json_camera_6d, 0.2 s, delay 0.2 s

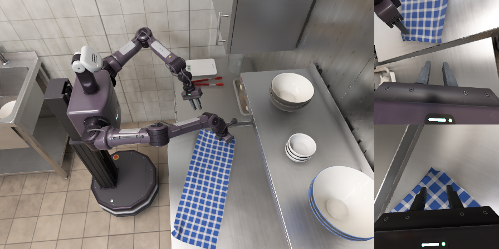R 236 82 1521, 36 34 87, 56 66 -49, 42. L 61 -100 1544, 36 80 48, -87 9 49, 25. Camera 2172, -2 -59 -81
{"right": {"position": [0.236, 0.082, 1.521], "rotation": [0.745, -0.665, -0.050, 0.560, 0.665, -0.494], "gripper": 0.042}, "left": {"position": [0.061, -0.100, 1.544], "rotation": [-0.343, 0.592, -0.729, -0.869, 0.095, 0.486], "gripper": 0.025}}

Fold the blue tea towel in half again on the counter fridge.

{"right": {"position": [0.236, 0.083, 1.521], "rotation": [0.745, -0.665, -0.051, 0.559, 0.665, -0.495], "gripper": 0.042}, "left": {"position": [0.062, -0.099, 1.545], "rotation": [-0.343, 0.593, -0.729, -0.869, 0.094, 0.485], "gripper": 0.025}}
